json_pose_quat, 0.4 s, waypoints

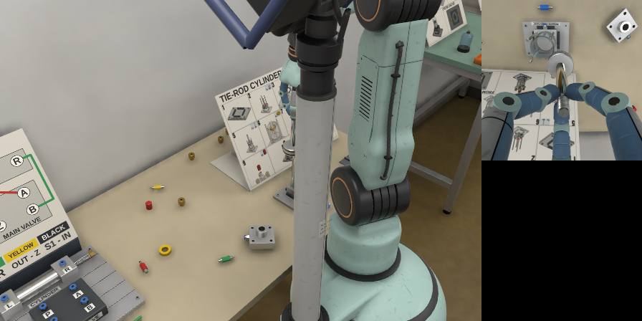R 319 -104 300, 0 1 -100, 36 93 1, 10, tips 0 -12 147, 12 7 147, -11 6 146. Base. Camera -405 609 916, 64 -47 -61, -60 -80 0
{"arm": {"position": [0.319, -0.104, 0.300], "rotation": [0.001, 0.185, 0.983, 0.007], "gripper": 0.010, "thumb": [0.000, -0.012, 0.147], "index": [0.012, 0.007, 0.147], "middle": [-0.011, 0.006, 0.146]}, "base": [0.000, 0.000, 0.000]}

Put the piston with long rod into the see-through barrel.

{"arm": {"position": [0.314, -0.149, 0.290], "rotation": [0.001, 0.185, 0.983, 0.001], "gripper": 0.000, "thumb": [0.000, 0.005, 0.138], "index": [-0.010, -0.007, 0.132], "middle": [0.009, -0.004, 0.134]}}
